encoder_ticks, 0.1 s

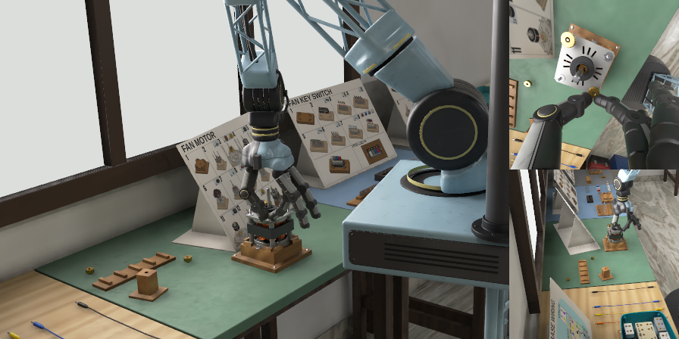R joints -11 40 -45 128 55 34 101, 504 -217 936, 0 1 -100, -100 -5 0, 1, tips 0 -15 175, 30 101 174, 0 9 176, -30 95 176. Torso joints 580. Base. Camera -182 1257 1524, 42 -86 -29, -90 -42 -6
1924,2501,1542,3509,2673,2437,3199,1,0,-15,175,30,101,174,0,9,176,-30,95,176,580,0,0,2048

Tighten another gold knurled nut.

1913,2521,1513,3502,2700,2452,3312,0,0,-8,172,30,97,176,0,-1,172,-30,94,176,579,0,0,2048
